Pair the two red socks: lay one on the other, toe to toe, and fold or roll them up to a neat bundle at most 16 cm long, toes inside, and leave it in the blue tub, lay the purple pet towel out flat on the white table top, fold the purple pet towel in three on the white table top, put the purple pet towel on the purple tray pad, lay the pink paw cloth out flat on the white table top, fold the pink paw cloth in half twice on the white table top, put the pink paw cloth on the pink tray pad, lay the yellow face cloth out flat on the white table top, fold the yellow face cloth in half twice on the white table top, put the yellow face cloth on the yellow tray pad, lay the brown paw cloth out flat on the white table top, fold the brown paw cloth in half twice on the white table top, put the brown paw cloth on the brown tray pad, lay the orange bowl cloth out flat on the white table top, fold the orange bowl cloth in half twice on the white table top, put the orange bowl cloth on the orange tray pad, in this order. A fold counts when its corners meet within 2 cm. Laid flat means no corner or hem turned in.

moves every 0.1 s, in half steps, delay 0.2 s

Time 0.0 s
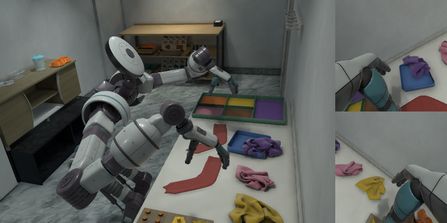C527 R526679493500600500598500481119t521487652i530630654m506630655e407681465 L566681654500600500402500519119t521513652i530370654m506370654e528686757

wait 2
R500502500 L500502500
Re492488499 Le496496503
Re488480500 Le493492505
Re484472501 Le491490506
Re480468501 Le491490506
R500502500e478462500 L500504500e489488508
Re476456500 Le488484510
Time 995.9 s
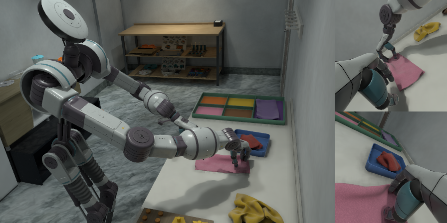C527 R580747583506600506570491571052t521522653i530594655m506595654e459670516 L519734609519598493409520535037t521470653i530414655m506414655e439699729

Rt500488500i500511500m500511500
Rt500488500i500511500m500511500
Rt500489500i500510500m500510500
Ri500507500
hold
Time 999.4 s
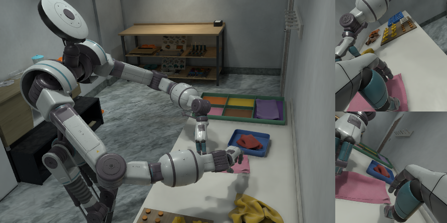C527 R565733552525591533554459573032t522533652i530584654m506587654e433681486 L528740593500600498506502600059t521482653i530402655m506402655e471677712

R488498478504496497500 L506510489502522500500t500503500i500498500m500498500
R490502488 L505508491502516502500
R497502494 L503504495502510502500
hold
R500500500
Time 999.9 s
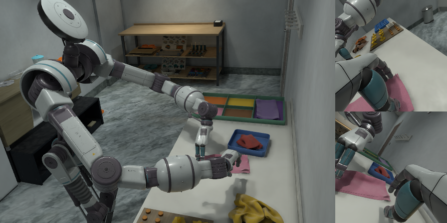C527 R562733548525590536551456573040t521528653i530588655m506588654e430682484 L530742591499600500524500597064t521484653i530400655m506400655e474678705

hold
hold
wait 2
R500500498
hold
hold
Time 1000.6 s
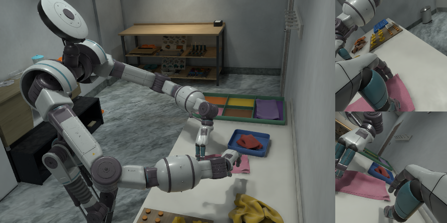C527 R563733548525590536551456574040t521528653i530588655m506588654e430682484 L530742590499600500525500597064t521484653i530400655m506400655e475678704

hold
L500504500
L500510502
L500516502
L500518500
L500518498
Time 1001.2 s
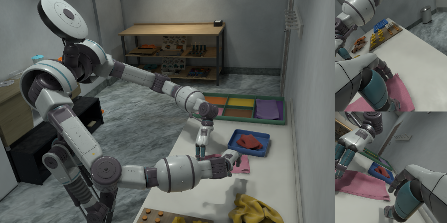C527 R563732547525590536551456574040t521528653i530588655m506588654e430682484 L530744591499600500525500597064t521484653i530400655m506400655e475678704

L500520500
L500520500
L500518500
L500514500
L500512502
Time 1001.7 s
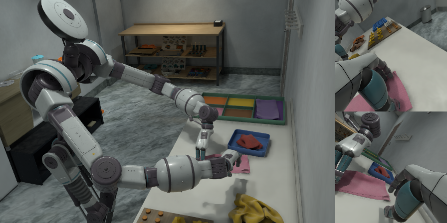C527 R563732547525590536551456574040t521528653i530588655m506588654e430682484 L530749591499600500525500597064t521484653i530400655m506400655e474681703

hold
hold
hold
Lt501499500
hold
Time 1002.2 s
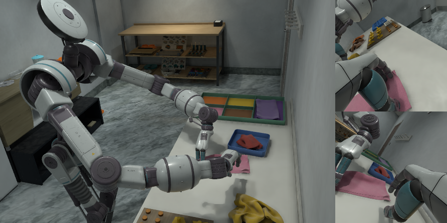C527 R562732547525590536551456574040t521528653i530588655m506588654e430682484 L530750590500600500525500597064t521485653i530400655m506400654e474681703

R496500501 L492508503
R490500502i500501500m500501500 L485508505e497498515
R482500503502502500500 L475508508
R474498503t500499500 L465508510500500500500
R470498503502504498500 L459508511
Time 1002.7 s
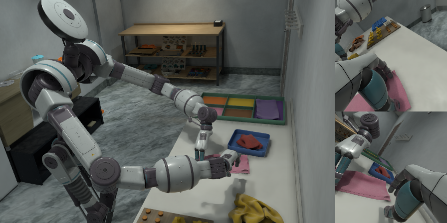C527 R560733548526590536552456573041t521528653i530589655m506589654e428682482 L527750591500600500525500597064t520484653i530400655m506400654e473680705

R468498506 L459510511t502500500
R467500506502504500500 L460510513i500500499
R468502504 L458510514
R470502501502502500500 L458510515
R468500506502502500500t500499500i500501500m500501500e472498479 L458510514t503500501
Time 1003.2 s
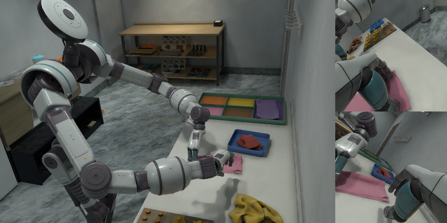C527 R552732549528589536554454571042t521527653i530589655m506589654e419684476 L518750594501600500524500597064t520484653i530400654m506400654e469681712

R467502506502504500500 L458510514
R468500506i500501500m500501500 L458510514i500500501
R468502504502502498500t500499500i500501500 L458510514
R468500504502502498500m500501500 L460510513t504499500e486496525
R468500504502504500500 L460510513500502502500
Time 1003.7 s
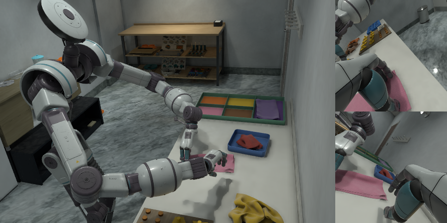C527 R543733550530588537555453569044t521526653i530590655m506590654e411684471 L508750597501600501525499597065t521485654i530400655m506400654e465681719

R470498503502504500500t500499500i500501500 L458510514
R468502504502502500500e472492481 L458510514498502502500
R466502504502502500500t500499500m500501500 L458510513498504502500
R468500506502502500500 L458510513500504502500
R468502504502504500500t500499500 L458510513
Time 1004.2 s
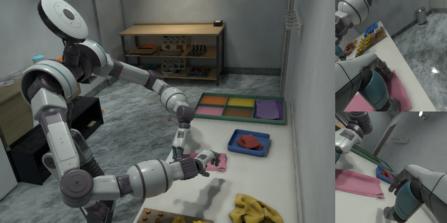C527 R535733551531588537557452567046t521525653i530591655m506591654e404682466 L498750600501600500526500596064t522484653i530400655m506400655e461680725

R468502506 L458508514500502502500
R468502504502502498500i500501500 L458508514t502500500i501500500
R470500505502502498500 L460508513500504502500t501500500
R472500505502504500500 L463508510
R478500504 L469508509m500499500
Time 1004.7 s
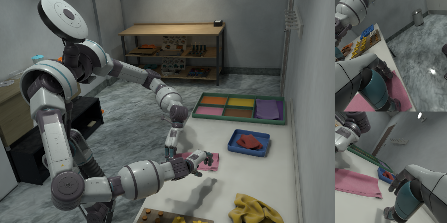C527 R526733552534587537558450564047t521525653i530592655m505592654e397681462 L488750603501600500529499596064t522484653i530400655m506400655e457680730

R484502503 L477508508
R492502501 L487508504
hold
Lt501499500i500499500
hold
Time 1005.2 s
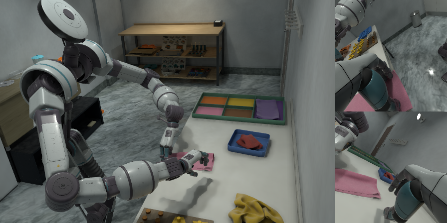C527 R523733553534586537559450563047t521525653i530592655m505592654e394680460 L483750604501600501529499596065t522485653i530400655m506400654e456680732

Rt500499500
R503500508498498500500t500498500i500501500m500502500 L498506502
R511502518496496503500t500499500i499500500m500501500e527490503 L498504502498498502500
R520502531493490505500t500497500i500503500m500503500 L498500502496496503500t500499500i500501500m500501500
R524502543487486508500t501500500i500501500m501500500 L498494502496496501500i500501500m500501500
R525502552486484511500t500496500i500504500m500503500 L499490504496494501500t500497500
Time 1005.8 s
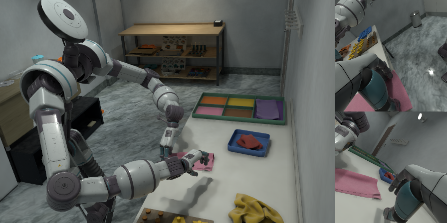C527 R524733555532588536558452566049t521523653i530593655m505593654e399679462 L483749604500600500529500596065t521484653i530399655m506399654e455680732

R530502554486482511500t500499500i500500499m500501500 L499488504496492501500t500493500i500504500m500502500
R528506554484482511500t500496500i500503500m500504500 L497488505494492503500t500488499i500508499m500504499
R525506552484482511500t500500501i501500500m500501500 L497488505494494503500t500501500i500501500m500501500
R523504549484482511500t500496500i500504500m500503500 L497490505494492501500
R522506547484482511500t501500500i500501500m500499500e570484542 L497490507492490499500t500505501i500498501m500501501
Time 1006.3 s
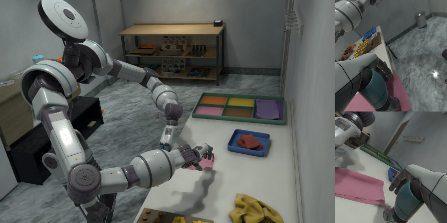C527 R531735568519594528550466580056t521520653i530596654m506596655e418678471 L482747605499600496523504597051t522476653i530405654m506403654e453679736

R520506547485484509500t500496500i500504500m500503500 L496490513488484500500t500502500i500499500m500501500
R519508549487486506500t501500500i500500501m500501500 L496492521482478501500i500501500m500501500
R517510552487488504500t500496500i500503500m500504500 L495494529478474500500
R519510551487490504500t501500500i500499500m500501500 L494492538477472498500t500499500
R518508548487490504500t500497500i500503500m500503500 L495494541477472498500m500501500e440466561
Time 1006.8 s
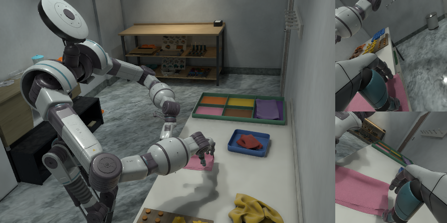C527 R536737580508598518540481590061t521518653i530599655m506599655e434675483 L482744608499599485509515599058t521481653i530403655m506403654e443676746

R516512544485488505500t499500500i499500500m500499500 L493496544477472498500t500499500m500501500
R514512536485488505500t500496500i500504500m500503500 L495496541477474498500t500499500i500501500
R511514530487488506500t500499500i500500499m501500500e544484541 L492498538478474500500t500495500i500504500m500502500
R508512521489490504500t500497500i500503500m500504500 L493500532479472498500t500499500i500501500m500501500
R506508513490492504500t500497500i500503500 L490502522479472496500t500495500i500503500m500502500
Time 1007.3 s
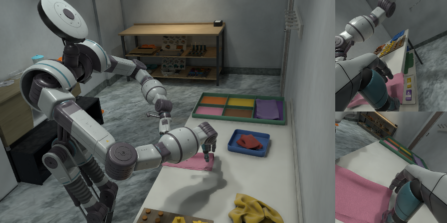C527 R540740591502600506531494595067t521515653i530601655m506601655e447672495 L481742618507594466485534593056t522480653i530404655m506404654e428668760

R501508506 L488502512481476495500t500501500i500499500m500501500
R500506500498498500500 L491504508487482494500
R500508498m500501500 L490504504489484494500i500499500e440538502
R500506500 L492504503491484494500i500501500
R500504500 L492506503491484494500i500501500
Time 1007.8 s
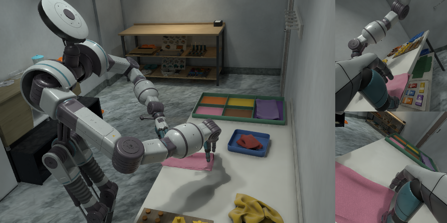C527 R541742593500600500526500597073t521512653i530604655m506604655e450671499 L479742622518587455468549581052t522478653i530405655m506406654e414671764

R498506500 L493510505489484494500
R500504500 L493510507489482494500t500499500
R500504500 L493510505488480492500
R500506498 L490514504486478492500
R499506496 L490514504488478492500
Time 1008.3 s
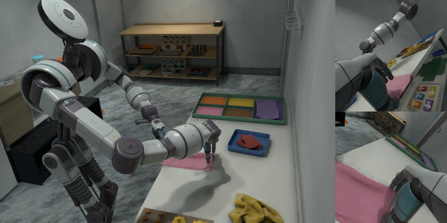C527 R541743593500600500526500597073t521511653i530605655m506605654e450672499 L478743623530581450459558570052t521478653i530406655m506406654e391686761

R499506496 L492514503491482494500
L494510503493488495500
hold
hold
hold
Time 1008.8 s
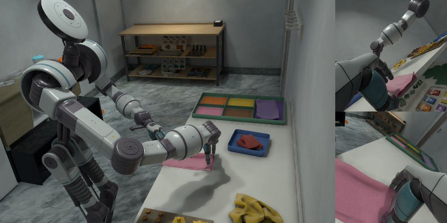C527 R540744592500600500526500597073t521511653i530605655m506605654e449672499 L476746624541575448453566558052t522478653i530406655m506406654e373696753

hold
R500502498
R500504498
R500506498
R497506496
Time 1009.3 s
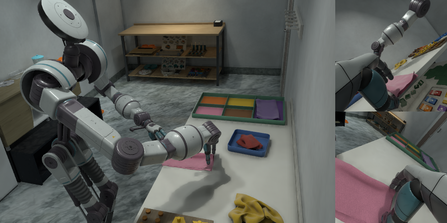C527 R540745592500600500526500597073t521511653i530605655m506605654e449672499 L476746624541575448453566558052t522478653i530406655m506406654e373697753

R497508494
R499508494
R499508494
R499508494
R497510494
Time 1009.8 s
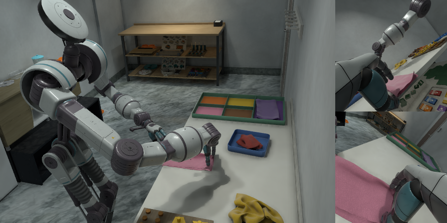C527 R540746591500600500526500597073t521511653i530605655m506605654e449673499 L476746624541575448453566558052t522478653i530406655m506406654e373697753

R499508494
R499506496
R500504498
hold
hold
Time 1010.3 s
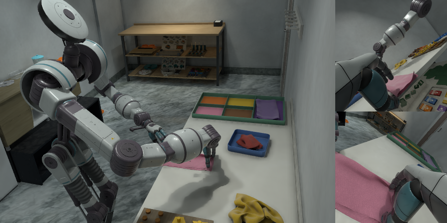C527 R540748590500600500526500597073t521511653i530605655m506605654e448674498 L476746624541575448453566558052t522478653i530406655m506406654e373697753

hold
Rt500498500i500502500m500502500
hold
hold
hold
Rt500497500i500502500m500502500
hold
Rt500498500i500502500m500502500
hold
Rt500498500i500503500m500503500
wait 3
Rt500497500i500502500m500502500
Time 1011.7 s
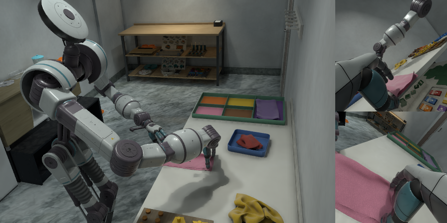C527 R540748590500600500526500597087t521505653i530612655m506612654e448674498 L476746624541575448453566558052t522478653i530406655m506406654e373697753

hold
hold
hold
Rt500498500i500502500m500502500
hold
Rt500498500m500502500
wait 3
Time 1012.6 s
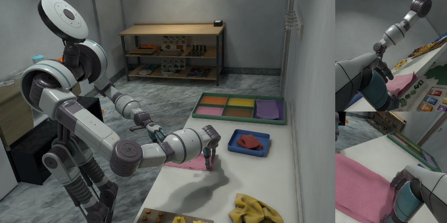C527 R540748590500600500526500597093t521501653i530614655m506615654e448674498 L476746624541575448453566558052t522478653i530406655m506406654e373697753

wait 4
R500488498502502500500t500502500i500499500m500499500
R500476498504504499500t501508501i500495501m500497500
R499466496508506497500t501519501i500488501m500493500
R497468496511510496500t501522500i500486500m500492500
R494472489517514493500t500495499i500503499m500499500
R489476482519518491500t499490499i500506499m500499500e455508451
R481482473521518490500t499491499i500503499m500498500
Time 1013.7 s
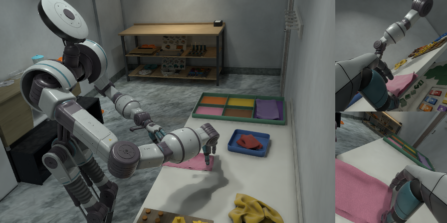C527 R540742590503600506532493595064t522520654i530602655m506607654e443674492 L476746624541575448453566558052t522478653i530406655m506406654e373697753

R477482463523518490500t500508499i500493500m500497500
R470488455523518490500t501520499i500486500m500495500
R465490449521518490500t500501500i500499500m500498500
R462494448519516491500t500498500i500499500m500495500
R462496448519516491500t500498500i500498500m500499500e420510449
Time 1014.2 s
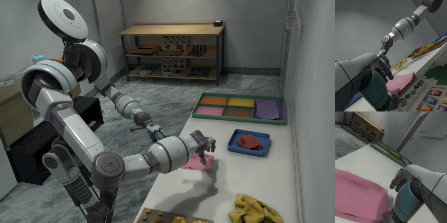C527 R534736581514596523545473585060t522521653i530599655m506605654e426678477 L476746624541575448453566558052t522478653i530406655m506406654e373696753

R467500453515512493500t500510500i500491500m500498500
R473500462511508496500t500501500i500498500m500498500
R484502480t500502500i500499500
R497502492502502500500t500495500i500503500m500497500
R502502500
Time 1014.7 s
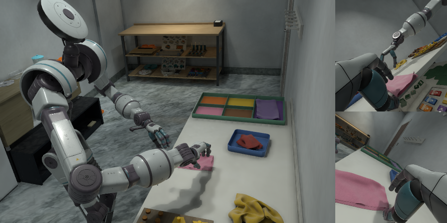C527 R526735570523591533552460575057t522521653i530596655m506601655e410680468 L476746623541575448453566558052t522478653i530406655m506406654e373696753

Rm500498500
R498500500t500499500
R486500500502502498500m500499500
R472500501504506497500t500501500i500499500m500499500
R458500503505510495500m500499500
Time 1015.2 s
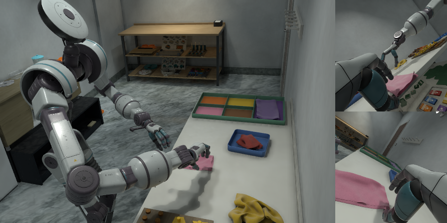C527 R526735570523591534552459575060t521518653i530598655m506599655e409680468 L476746624541575448453566558052t522478653i530406655m506406654e373696753

R448498503505512495500m500498500
R436502507505514495500t500503500i500498500
R433500510507514493500t500501500
R431500512509514492500t500503500i500498500m500499500
R433498512509514492500t500507499i500495499m500497499e415544501
